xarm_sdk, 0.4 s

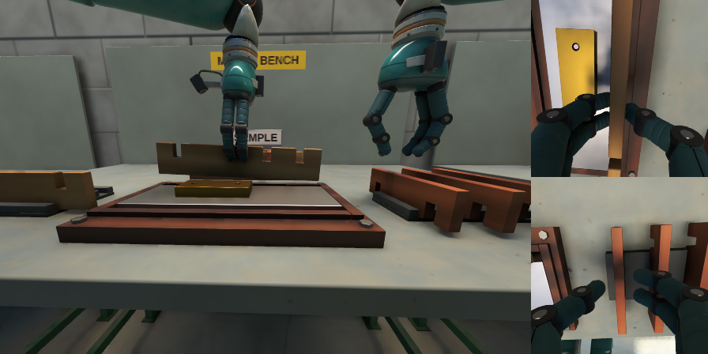R 493 -211 101, 1 0 -100, 0 -100 0, 29, tips 0 -24 145, 12 22 147, -12 22 146. L 517 63 88, -5 4 -100, 100 0 -5, 8, tips 0 11 144, 12 -13 146, -12 -13 146. Base. Camera 188 3 111, 98 3 -20, 3 -100 0
right.set_servo_cartesian([493.3, -211.0, 101.4, -180.0, -0.3, 0.1])
right.set_gripper_position(194)
right.move_thumb(0.0, -23.6, 145.5)
right.move_index(11.5, 22.4, 146.7)
right.move_middle(-11.5, 22.0, 146.2)
left.set_servo_cartesian([516.9, 62.5, 87.8, -177.3, -2.3, 90.0])
left.set_gripper_position(51)
left.move_thumb(0.0, 11.5, 144.3)
left.move_index(11.5, -13.1, 146.3)
left.move_middle(-11.5, -13.1, 146.3)
base.move(0.0, 0.0, 0.0)

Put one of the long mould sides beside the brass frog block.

right.set_servo_cartesian([493.0, -211.1, 101.3, -180.0, -0.3, 0.1])
right.set_gripper_position(196)
right.move_thumb(0.0, -23.9, 145.5)
right.move_index(11.5, 22.7, 146.1)
right.move_middle(-11.5, 22.4, 146.2)
left.set_servo_cartesian([515.8, 63.6, 79.3, -176.2, -1.7, 89.9])
left.set_gripper_position(0)
left.move_thumb(0.0, -16.1, 127.6)
left.move_index(11.5, 10.8, 134.4)
left.move_middle(-11.5, 10.9, 134.4)
base.move(0.0, -0.3, 0.0)
